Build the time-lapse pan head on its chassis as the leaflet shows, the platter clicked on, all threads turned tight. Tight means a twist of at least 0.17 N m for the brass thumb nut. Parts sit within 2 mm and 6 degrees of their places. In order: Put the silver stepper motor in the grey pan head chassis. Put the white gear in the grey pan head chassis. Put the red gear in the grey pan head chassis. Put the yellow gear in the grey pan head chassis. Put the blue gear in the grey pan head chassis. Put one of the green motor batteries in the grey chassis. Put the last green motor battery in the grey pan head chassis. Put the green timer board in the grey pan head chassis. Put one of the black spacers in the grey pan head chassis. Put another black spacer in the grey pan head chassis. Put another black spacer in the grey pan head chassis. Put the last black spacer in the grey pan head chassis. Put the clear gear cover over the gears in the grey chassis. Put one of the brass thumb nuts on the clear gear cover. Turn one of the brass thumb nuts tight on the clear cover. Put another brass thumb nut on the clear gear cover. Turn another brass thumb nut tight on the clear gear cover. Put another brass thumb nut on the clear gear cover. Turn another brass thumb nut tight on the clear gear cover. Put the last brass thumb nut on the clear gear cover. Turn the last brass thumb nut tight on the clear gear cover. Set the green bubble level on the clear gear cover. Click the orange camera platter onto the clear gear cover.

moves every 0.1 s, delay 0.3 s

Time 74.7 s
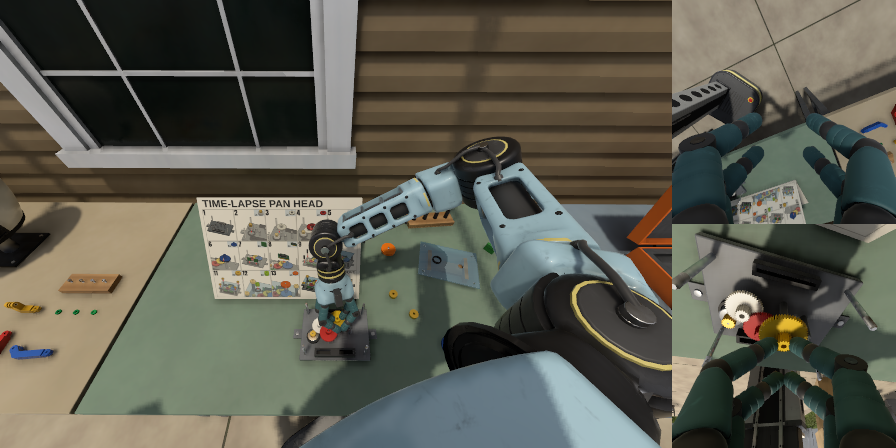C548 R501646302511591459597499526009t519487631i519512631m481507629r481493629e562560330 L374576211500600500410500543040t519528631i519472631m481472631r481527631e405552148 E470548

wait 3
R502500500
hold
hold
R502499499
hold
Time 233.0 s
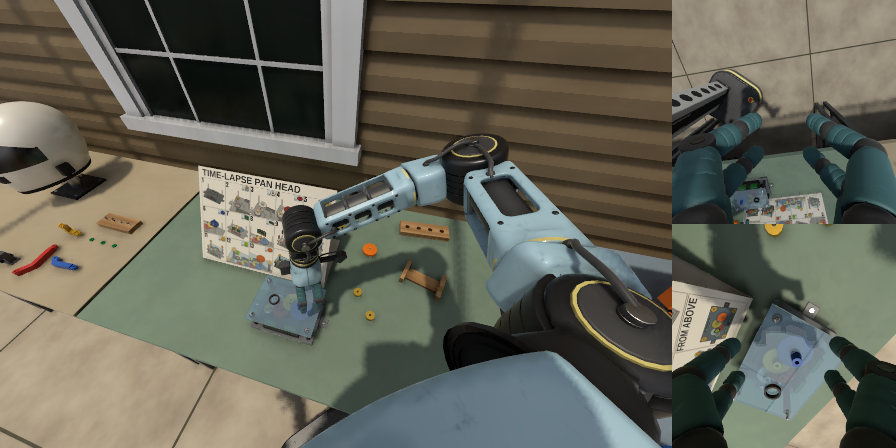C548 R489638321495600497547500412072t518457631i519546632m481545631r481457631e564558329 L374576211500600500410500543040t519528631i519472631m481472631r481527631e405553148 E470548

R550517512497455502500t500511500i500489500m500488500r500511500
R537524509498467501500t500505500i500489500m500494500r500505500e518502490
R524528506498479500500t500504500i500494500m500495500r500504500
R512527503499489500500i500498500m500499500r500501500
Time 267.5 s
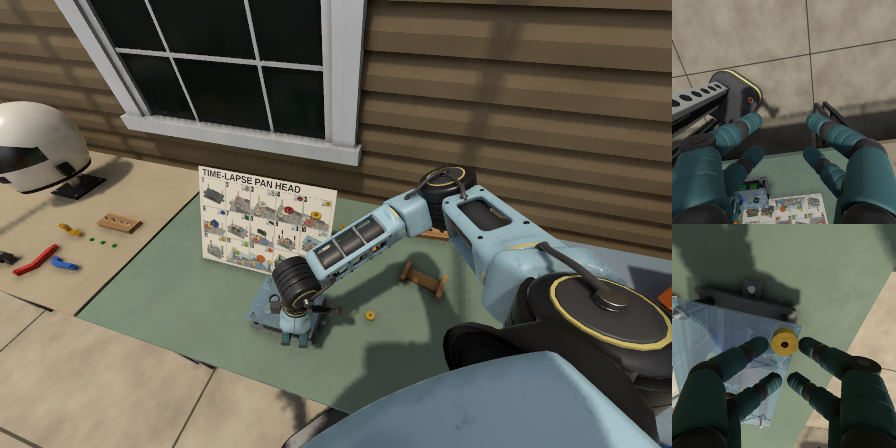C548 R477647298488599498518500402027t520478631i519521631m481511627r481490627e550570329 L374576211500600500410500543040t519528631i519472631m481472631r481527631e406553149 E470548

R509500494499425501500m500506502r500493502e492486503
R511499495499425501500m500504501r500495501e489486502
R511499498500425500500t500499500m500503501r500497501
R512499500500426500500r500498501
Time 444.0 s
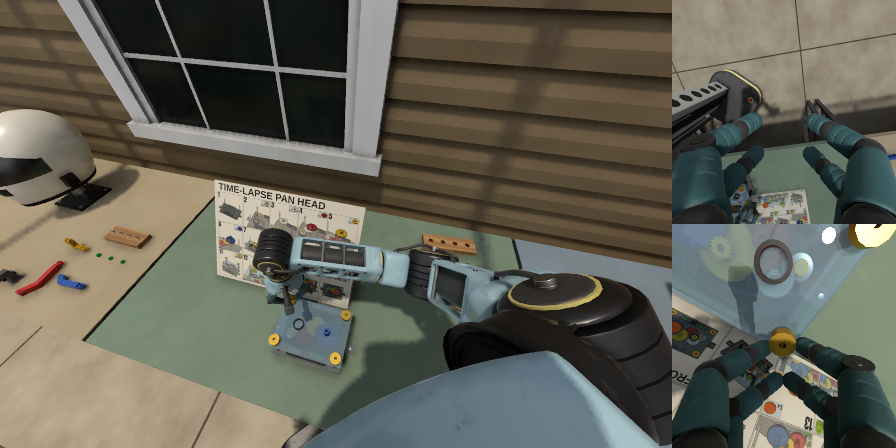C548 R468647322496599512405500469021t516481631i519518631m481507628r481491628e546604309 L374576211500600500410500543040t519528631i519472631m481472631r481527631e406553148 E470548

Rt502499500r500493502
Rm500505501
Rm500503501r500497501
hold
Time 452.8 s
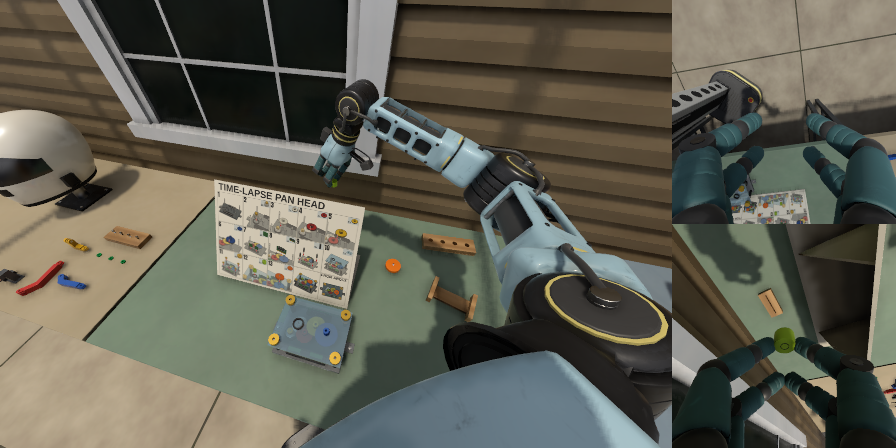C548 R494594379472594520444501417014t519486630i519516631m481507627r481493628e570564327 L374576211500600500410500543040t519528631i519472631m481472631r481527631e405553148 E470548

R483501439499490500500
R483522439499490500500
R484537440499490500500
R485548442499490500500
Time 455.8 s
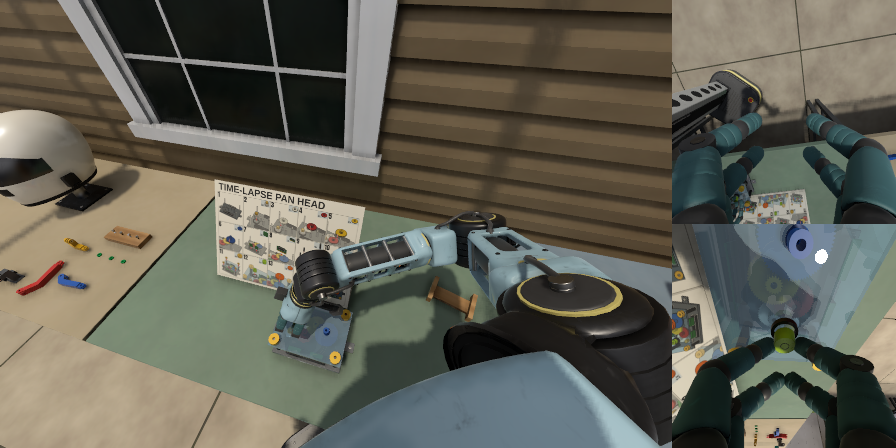C548 R472644304464593502485497401014t519486630i519516631m481507627r481493628e566589318 L374576211500600500410500543040t519528631i519472631m481472631r481527631e405553149 E470548

Rt500507498i500488495m500499500
hold
hold
Rt500503499i500494498r500501500
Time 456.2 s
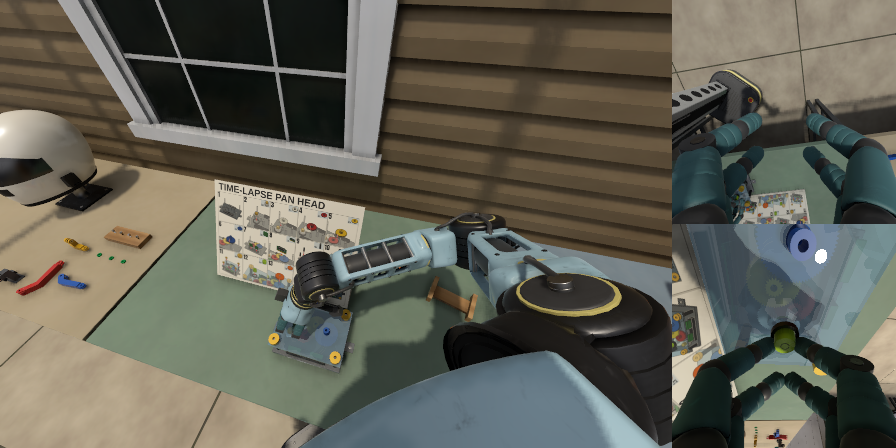C548 R471645304464593502485497401014t519486630i519516631m481507627r481493628e566589318 L374576211500600500410500543040t519528631i519472631m481472631r481527631e405553149 E470548

Rt500500499i500500501m500500499r500499500
Rt500498500i500502500m500502500r500498500
Rt500496500i500504500m500504500r500496500
Rt500494500i500505499m500508501r500491501
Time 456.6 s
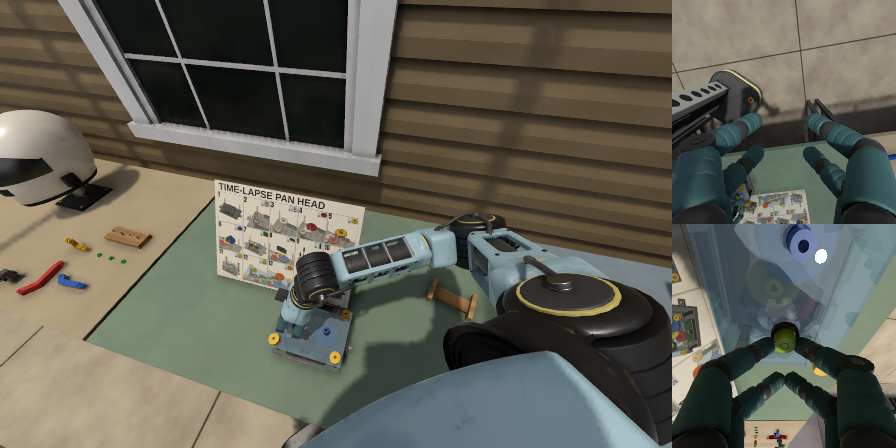C548 R472645304464593502485497401015t519485631i519516631m481508628r481493628e566589318 L374576211500600500410500543040t519528631i519472631m481472631r481527631e405553149 E470548

Rm500510502r500489502
Ri500502500m500509503r500490503
Rm500507502r500493502
Rt500499501
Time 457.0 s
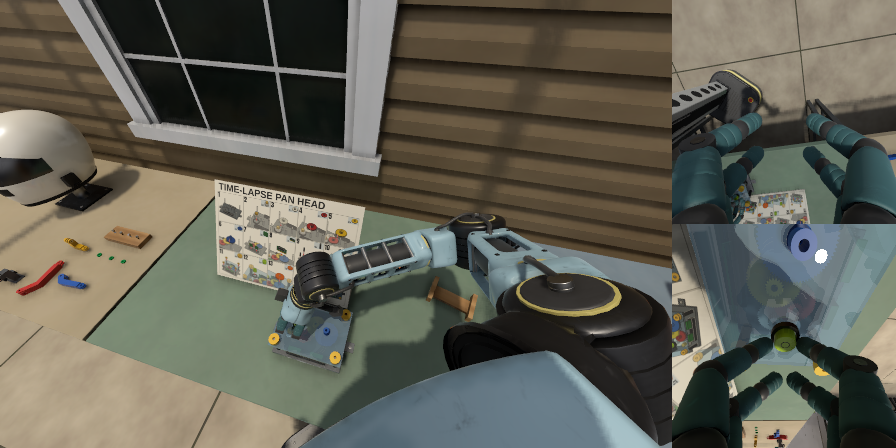C548 R472645304464593502485497401026t519480630i519521631m481514628r481486629e566589318 L374576211500600500410500543040t519528631i519472631m481472631r481527631e405553149 E470548

Rm500503501r500497501
hold
hold
R501495499
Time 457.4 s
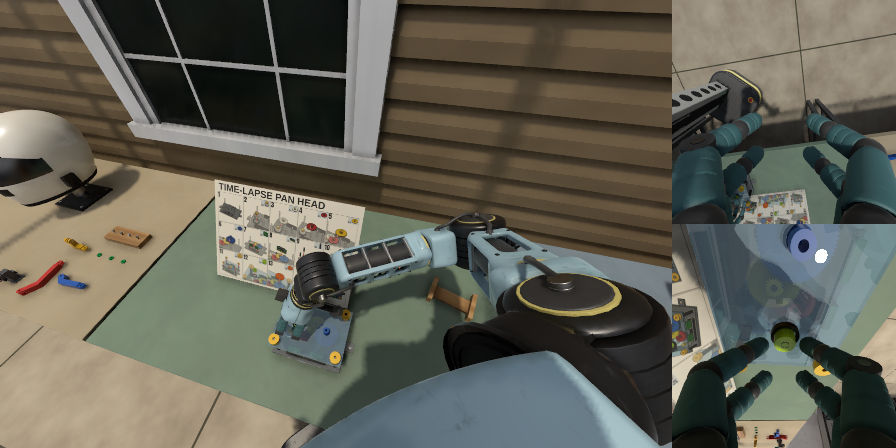C548 R472645304464593502485497401028t519478631i519522631m481521631r481479631e566589318 L374576211500600500410500543040t519528631i519472631m481472631r481527631e405553149 E470548

R502490499
R503482500
R507476500
R516475501499500498500
R527480501499499497500t500495500i500506500m500506500r500494500
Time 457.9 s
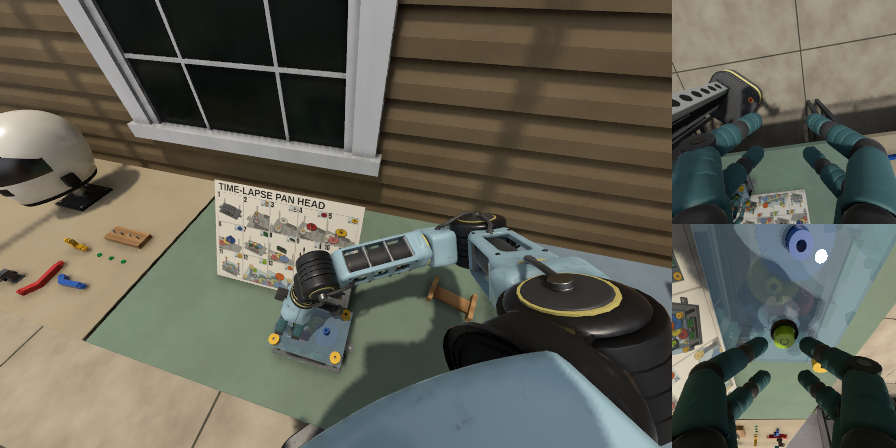C548 R472643304464593502485497401028t519478631i519522631m481522631r481478631e566588319 L374576211500600500410500543040t519528631i519472631m481472631r481527631e405553149 E470548

R541491501499499496500t500491500i500509500m500509500r500491500
R554503501500499495500
R563513502500499493500
R569520502500499492500
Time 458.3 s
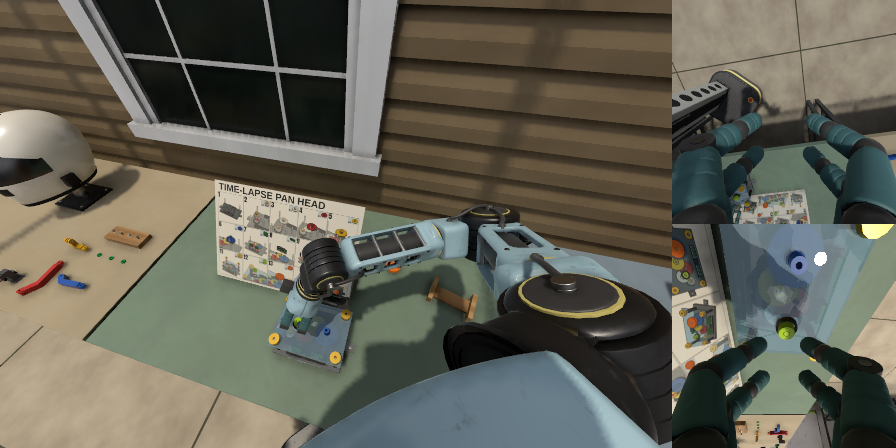C548 R479636304467594502486497401036t519474632i519526631m481526631r481474631e573584319 L374576211500600500410500543040t519528631i519472631m481472631r481527631e406553149 E470548

R571523503499498492500
R571522505499498492500
R567519512499498492500
R561515521500499492500
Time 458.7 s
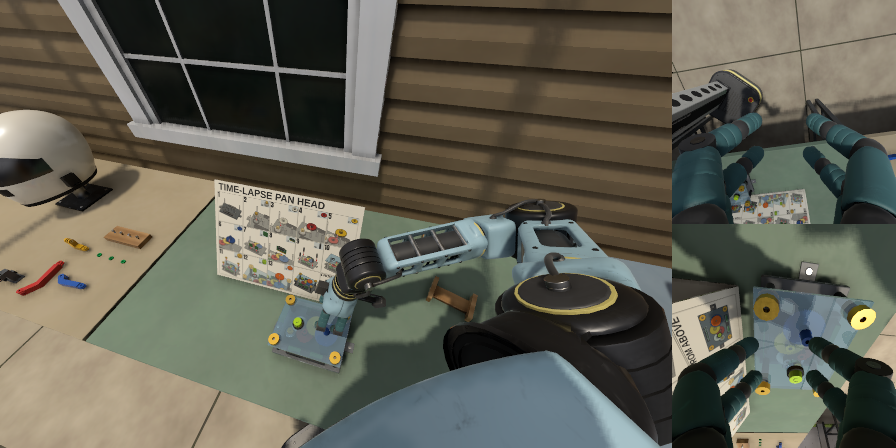C548 R501642305474596501487498401046t519469631i519531631m481531631r481470631e590575313 L374576211500600500410500543040t519528631i519472631m481472631r481527631e405553149 E470548

R553509534500499492500
R546504545500499492500
R539499556500499492500
R535496562500499492500
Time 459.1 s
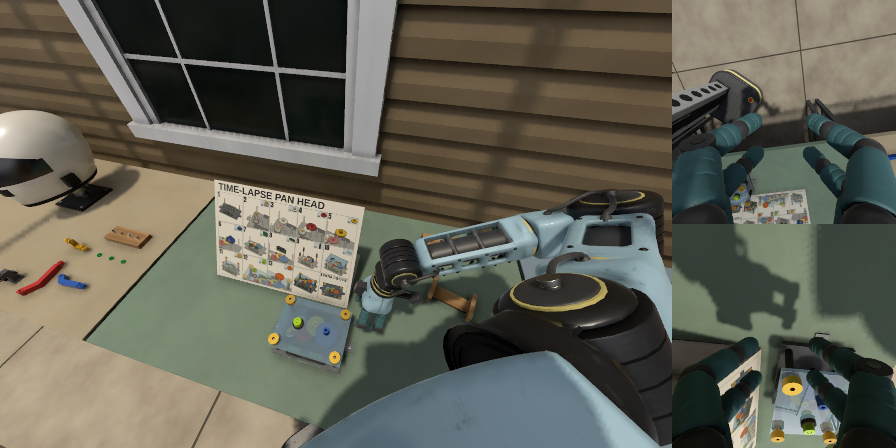C548 R524647313483599500489499401046t519469631i519531631m481531631r481469631e601563305 L374576211500600500410500543040t519528631i519472631m481472631r481527631e405553149 E470548

R532494566500499492500
R531494565500499493500
R528498560500499494500
R524504552501499494500
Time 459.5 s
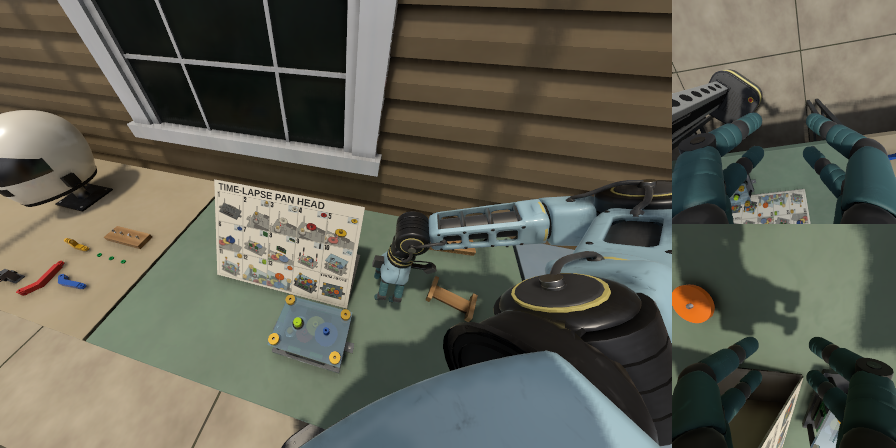C548 R534647331491600500490499401046t519469631i519531631m481531631r481469631e603559304 L374576211500600500410500543040t519528631i519472631m481472631r481527631e405553149 E470548

R519510539501499495500
R514513527
R508514515501500498500
R504512506
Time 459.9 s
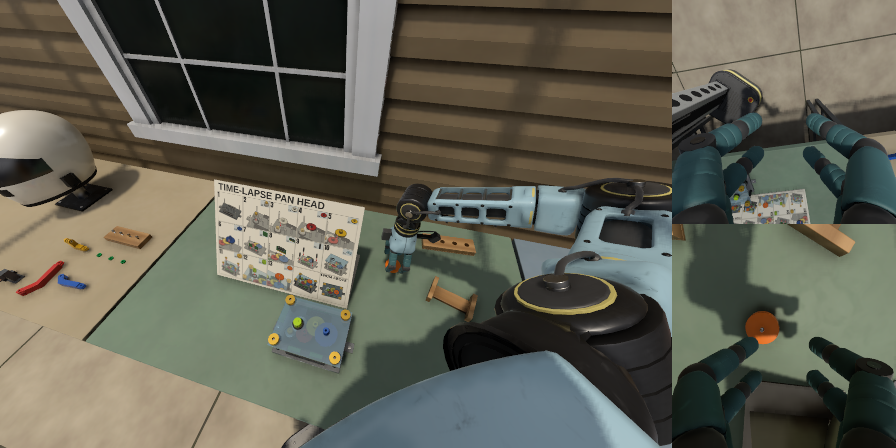C548 R543647350498600499491499400046t519469631i519531631m481531631r481469631e600562307 L374576211500600500410500543040t519528631i519472631m481472631r481527631e405553149 E470548

R501508501
hold
hold
hold
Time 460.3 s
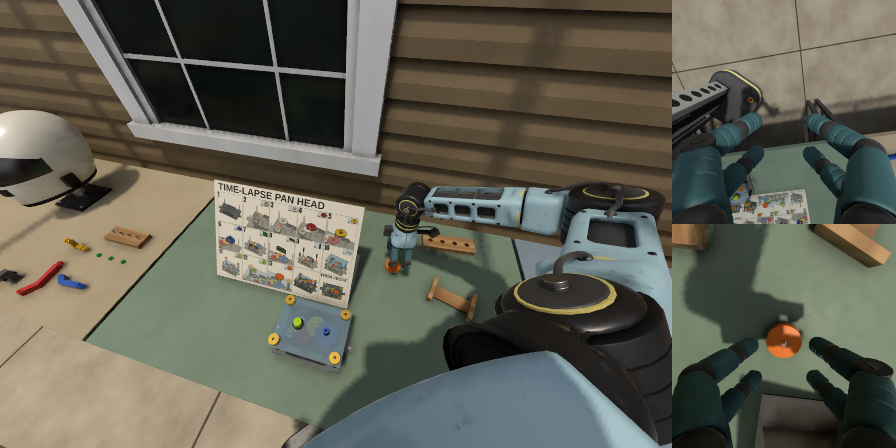C548 R545652353500600499491499400046t519469631i519531631m481531631r481469631e598565308 L374576211500600500410500543040t519528631i519472631m481472631r481527631e405553149 E470548

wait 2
R500507500e497500503
R500514500
R500524499
R500529499
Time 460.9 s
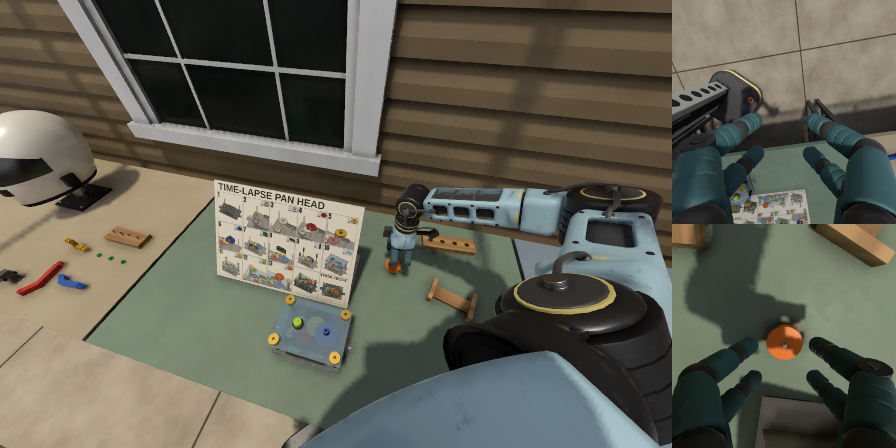C548 R545652354500600500491500400046t519469631i519531631m481531631r481469631e598565308 L374576211500600500410500543040t519528631i519472631m481472631r481527631e405553149 E470548

R501526499
R501518499
R501510499
hold
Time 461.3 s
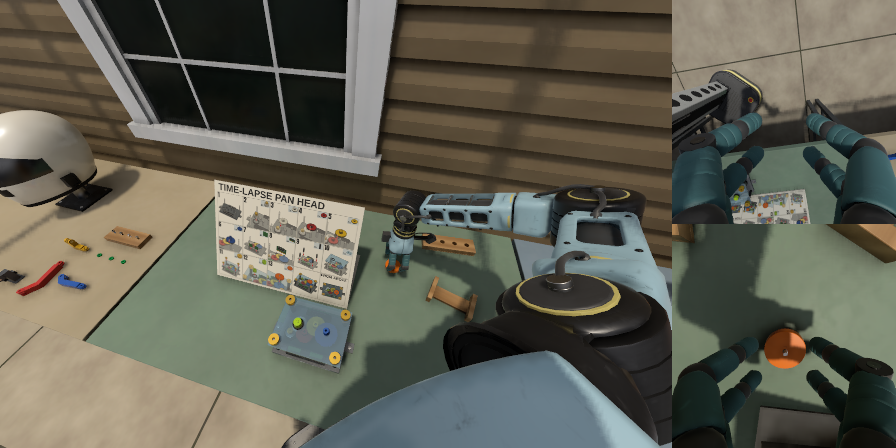C548 R545660354500600499491499400046t519469631i519531631m481531631r481469631e595569310 L374576211500600500410500543040t519528631i519472631m481472631r481527631e405553149 E470548

hold
Rt500505500i500495500m500495500r500505500
hold
Rt500506500i500495500m500495500r500505500
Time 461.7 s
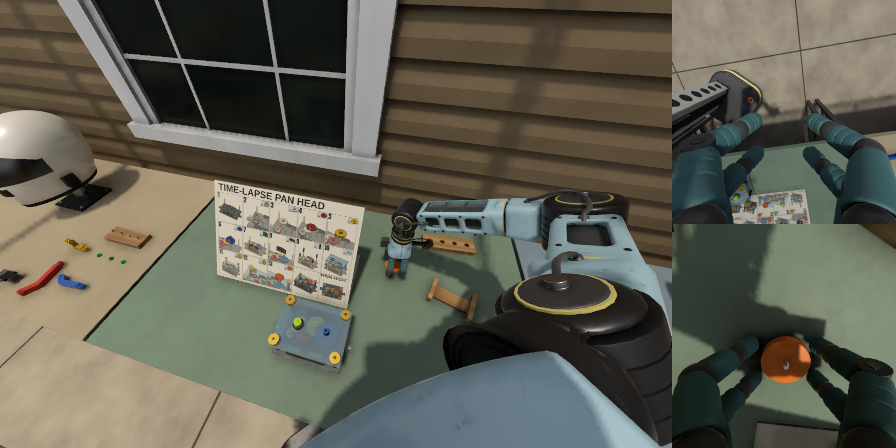C548 R545664354500600500491500400046t519469631i519531631m481531631r481469631e594570310 L374576211500600500410500543040t519528631i519472631m481472631r481527631e405553149 E470548

Rt500506500i500495500m500495500r500506500
Rt500506500i500495500m500495500r500506500
Rt500506500i500495500m500495500r500506500
Rt500502499i500498499m500498499r500502499
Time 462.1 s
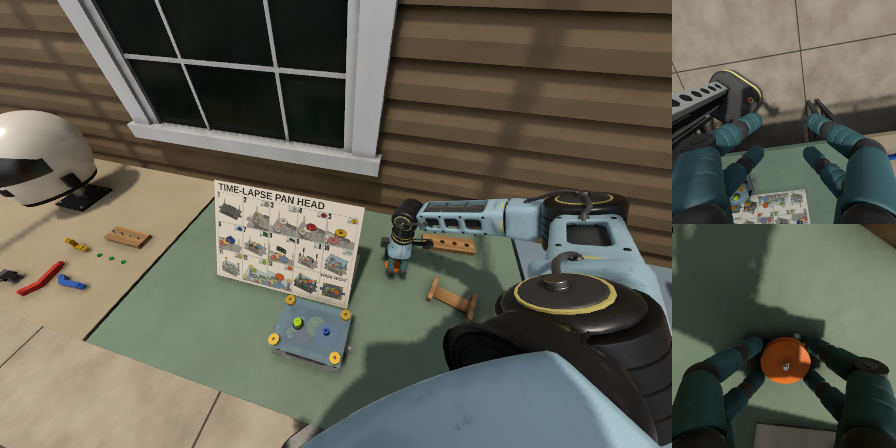C548 R545664354500600500491500400035t519475631i519526631m481526631r481475631e595570310 L374576211500600500410500543040t519528631i519472631m481472631r481527631e405553149 E470548

Rt500511496i500483495m500483495r500516495
Rt500520491i500469486m500469486r500530486
Rt499526488i500461480m500461479r500538479
Ri500464480
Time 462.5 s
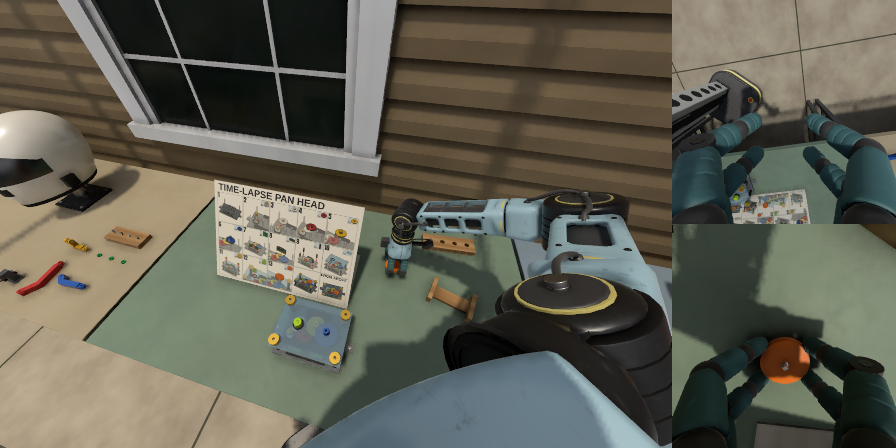C548 R545664354500600500491500400029t519478631i519524631m481524631r481478631e595570310 L374576211500600500410500543040t519528631i519472631m481472631r481527631e405553149 E470548

Ri500469483r500530483
Rm500464480
hold
hold
R500494499
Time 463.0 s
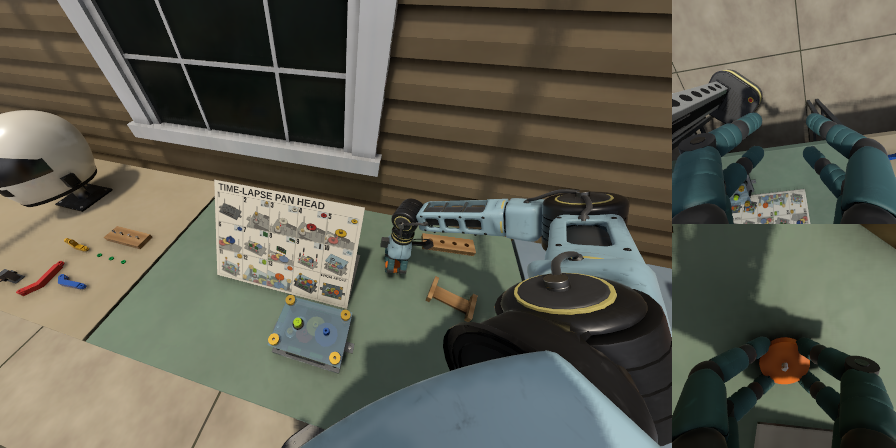C548 R545664354500600500491500400021t520480630i519518629m481521630r481484629e595570310 L374576211500600500410500543040t519528631i519472631m481472631r481527631e405553149 E470548

R500489499
R499481494500499500500
R496476487500498500500
R491471476500497500500
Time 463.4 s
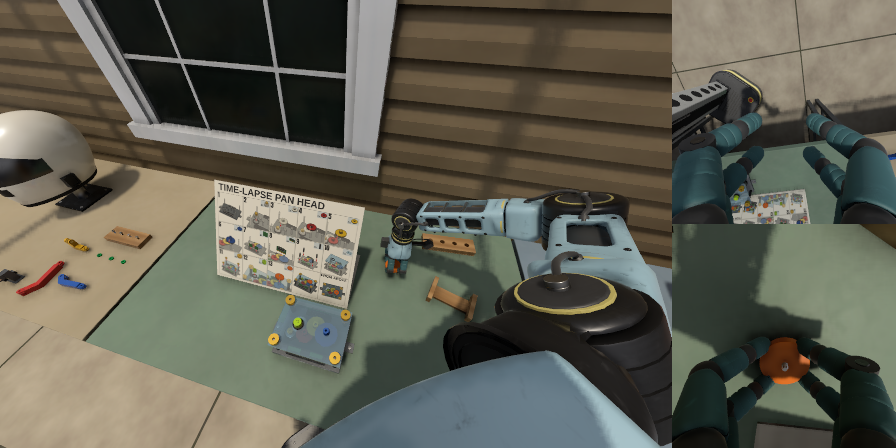C548 R545662354500600500491500400022t520480630i519518630m481521630r481484629e595569310 L374576211500600500410500543040t519528631i519472631m481472631r481527631e405553148 E470548

R487469465500496500500
R482471453500494500500
R478474443500493500500
R474477437499492500500
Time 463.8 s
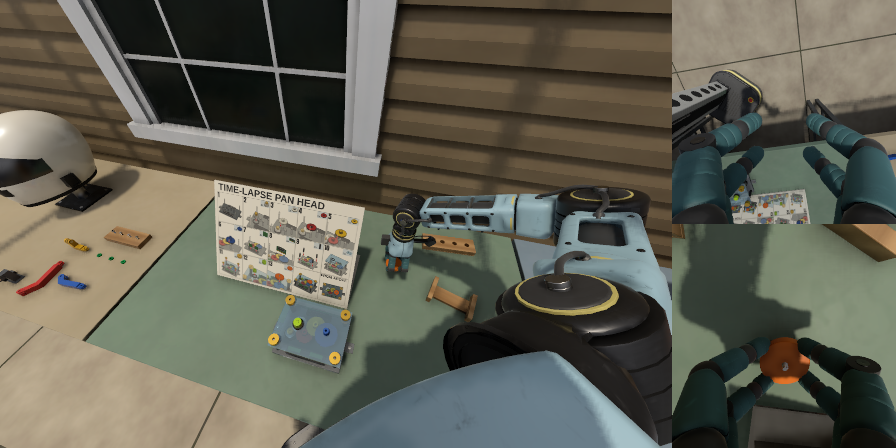C548 R543655349500600500493500400023t520480630i519519630m481521630r481483630e598564308 L374576211500600500410500543040t519528631i519472631m481472631r481527631e405553148 E470548

R471478435499491500500
R465479439499491500500i500466482
R459480444499491500500
R451480452499491500500
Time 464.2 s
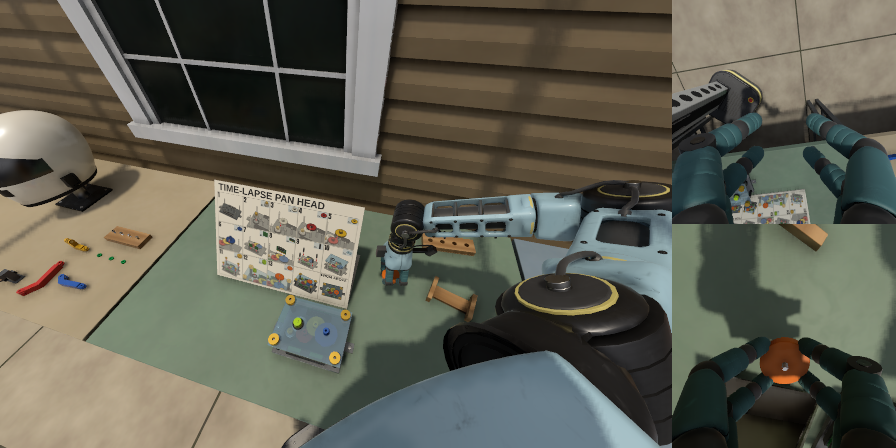C548 R534645328500600501503501400024t520481630i519520630m481521630r481482630e601561306 L374576211500600500410500543040t519528631i519472631m481472631r481527631e405553149 E470548

R445479459499491500500e459534529
R440479464499491500500e446536533
R439480467499492500500i501465481r501534482
R444482471500493500500
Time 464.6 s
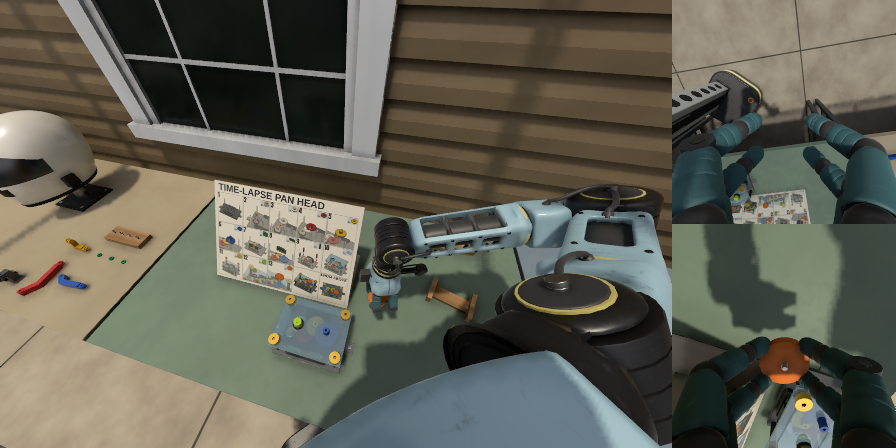C548 R518639311500600501513501401024t520481630i519521630m481521630r481481630e593569312 L374576211500600500410500543040t519528631i519472631m481472631r481527631e405553149 E470548

R452484475500493501500
R465488481500495501500
R476491486500496501500
R487495492
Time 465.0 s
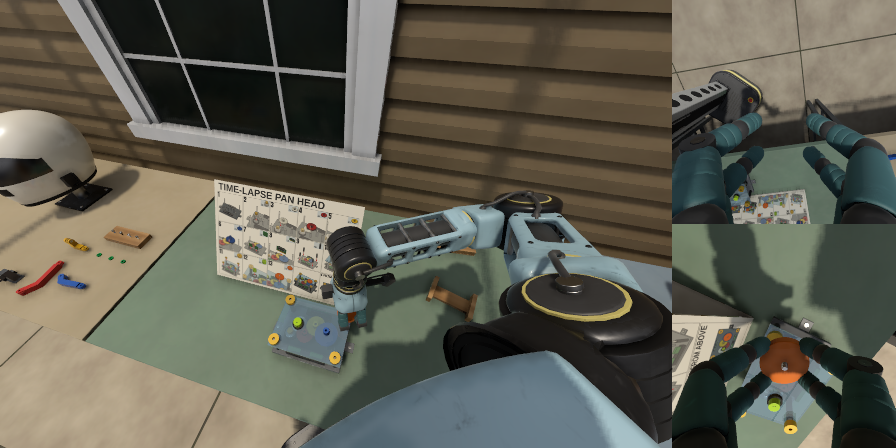C548 R500632301501600500521500402025t520481630i519521630m481521630r481480630e573580321 L374576211500600500410500543040t519528631i519472631m481472631r481527631e405553149 E470548

hold
hold
hold
hold
